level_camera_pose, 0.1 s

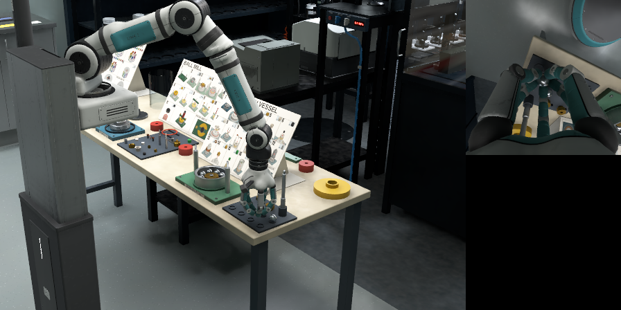R 82 941 1750, 0 100 0, -14 0 99, 20, tips 0 -18 146, 16 -6 146, 11 14 146, -11 15 146, -18 -6 146. Base. Camera 1855, 0 40 92, 100 -1 0
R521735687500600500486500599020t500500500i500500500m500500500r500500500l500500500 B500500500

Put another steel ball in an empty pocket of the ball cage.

R513727692500600500492500600005t500510495i488504493m492489493r509487492l514505492
